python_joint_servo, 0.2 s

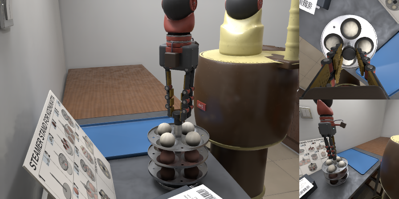R joints -32 5 46 97 0 32 -3, 440 253 212, 0 0 -100, 56 -83 0, 32. Torso joints 355. Camera 799 912 490, -37 -88 -31, -92 39 -2
arm.servo_j([-0.551, 0.087, 0.795, 1.694, 0.004, 0.558, -0.050])
arm.gripper.move(0.032)
torso.move(0.355)

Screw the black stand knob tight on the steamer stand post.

arm.servo_j([-0.553, 0.087, 0.792, 1.698, 0.002, 0.558, 0.425])
arm.gripper.move(0.022)
